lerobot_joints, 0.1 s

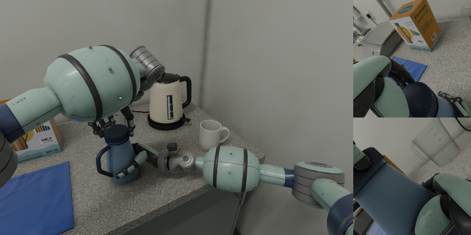R joints 42 50 -61 100 115 -4 27, 593 -94 968, 9 98 -17, 100 -9 0, 86, tips 15 -8 124, 21 96 126, 4 90 126, -12 93 122. L joints 99 -18 -89 49 64 -113 117, 588 -108 1082, 0 0 -100, -54 -84 0, 65, tips 17 -6 125, 23 -87 126, 6 -86 125, -10 -43 55. Torso joints 416. Camera 128 -44 1385, 75 -42 -51, -49 -87 1
{"right_j1.pos": 42.2, "right_j2.pos": 49.9, "right_j3.pos": -61.1, "right_j4.pos": 100.1, "right_j5.pos": 115.4, "right_j6.pos": -4.4, "right_j7.pos": 27.4, "right_grip.pos": 89, "right_thumb_x.pos": 15.0, "right_thumb_y.pos": -8.0, "right_thumb_z.pos": 123.6, "right_index_x.pos": 21.0, "right_index_y.pos": 95.7, "right_index_z.pos": 125.7, "right_middle_x.pos": 3.9, "right_middle_y.pos": 89.8, "right_middle_z.pos": 126.0, "right_ring_x.pos": -12.5, "right_ring_y.pos": 93.0, "right_ring_z.pos": 121.9, "left_j1.pos": 98.8, "left_j2.pos": -18.4, "left_j3.pos": -88.6, "left_j4.pos": 48.9, "left_j5.pos": 63.8, "left_j6.pos": -113.5, "left_j7.pos": 116.6, "left_grip.pos": 68, "left_thumb_x.pos": 16.7, "left_thumb_y.pos": -6.5, "left_thumb_z.pos": 124.6, "left_index_x.pos": 23.3, "left_index_y.pos": -86.7, "left_index_z.pos": 125.6, "left_middle_x.pos": 5.5, "left_middle_y.pos": -86.0, "left_middle_z.pos": 125.4, "left_ring_x.pos": -10.1, "left_ring_y.pos": -43.3, "left_ring_z.pos": 55.5, "t1.pos": 415.8}

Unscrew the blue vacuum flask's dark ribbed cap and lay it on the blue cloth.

{"right_j1.pos": 43.0, "right_j2.pos": 50.2, "right_j3.pos": -62.1, "right_j4.pos": 100.1, "right_j5.pos": 115.4, "right_j6.pos": -4.1, "right_j7.pos": 28.0, "right_grip.pos": 74, "right_thumb_x.pos": 15.0, "right_thumb_y.pos": 25.0, "right_thumb_z.pos": 126.7, "right_index_x.pos": 20.7, "right_index_y.pos": 82.1, "right_index_z.pos": 127.5, "right_middle_x.pos": 4.0, "right_middle_y.pos": 67.1, "right_middle_z.pos": 121.6, "right_ring_x.pos": -12.4, "right_ring_y.pos": 85.3, "right_ring_z.pos": 122.0, "left_j1.pos": 98.8, "left_j2.pos": -18.4, "left_j3.pos": -88.6, "left_j4.pos": 48.9, "left_j5.pos": 63.9, "left_j6.pos": -113.5, "left_j7.pos": 116.5, "left_grip.pos": 80, "left_thumb_x.pos": 15.7, "left_thumb_y.pos": 0.1, "left_thumb_z.pos": 124.6, "left_index_x.pos": 23.3, "left_index_y.pos": -93.7, "left_index_z.pos": 125.6, "left_middle_x.pos": 6.0, "left_middle_y.pos": -93.0, "left_middle_z.pos": 125.5, "left_ring_x.pos": -10.1, "left_ring_y.pos": -42.3, "left_ring_z.pos": 59.0, "t1.pos": 415.8}
